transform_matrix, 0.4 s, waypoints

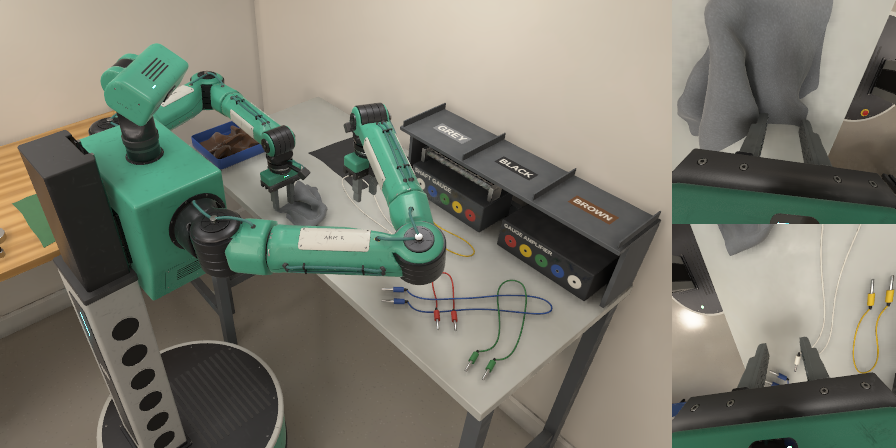R 493 -239 1018, -2 1 -100, 100 -5 -2, 40. L 432 36 859, 1 0 -100, -100 3 -1, 40. Base. Camera -333 -1076 1891, 51 58 -64, 75 -66 0
right matrix: 0.049 0.999 -0.018 0.493 0.999 -0.048 0.013 -0.239 0.013 -0.018 -1.000 1.018; gripper: 0.040
left matrix: -0.028 -1.000 0.005 0.432 -1.000 0.028 -0.002 0.036 0.002 -0.005 -1.000 0.859; gripper: 0.040
base: 0.000 0.000 0.000

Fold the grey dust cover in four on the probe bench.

right matrix: 0.049 0.999 -0.018 0.493 0.999 -0.048 0.014 -0.239 0.013 -0.018 -1.000 1.018
left matrix: -0.029 -1.000 0.006 0.433 -1.000 0.029 -0.002 0.036 0.002 -0.006 -1.000 0.851
